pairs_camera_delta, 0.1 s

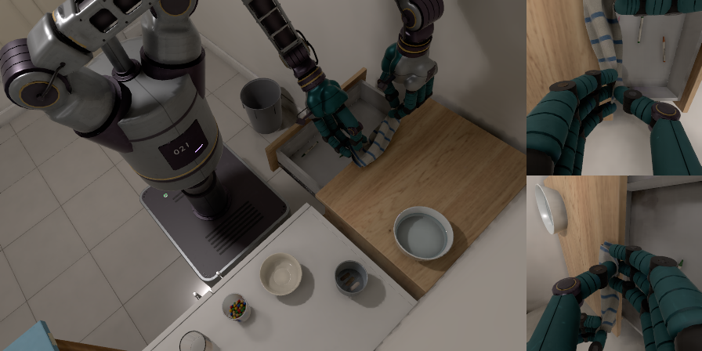R 297 -104 1209, 58 76 27, -34 -7 94, 0, tips 0 -10 232, 37 3 232, 0 16 238, -37 0 232. L 439 -232 1196, 16 49 86, -65 -61 46, 0, tips 0 14 230, 37 -6 233, 0 -14 236, -37 -7 232. Camera 1220, -15 -49 -86

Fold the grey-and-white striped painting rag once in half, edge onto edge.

R: position x=-4 y=+0 z=+13 rotation rx=+0.0 ry=+0.0 rz=-0.1 thumb thumb_x=+0 thumb_y=+13 thumb_z=-6 index index_x=+0 index_y=+0 index_z=-1 middle middle_x=+0 middle_y=-16 middle_z=-6 ring ring_x=+0 ring_y=-1 ring_z=-1 | L: position x=+0 y=+0 z=+0 thumb thumb_x=+0 thumb_y=-7 thumb_z=-3 middle middle_x=+0 middle_y=+8 middle_z=-3 ring ring_x=+0 ring_y=+0 ring_z=+0
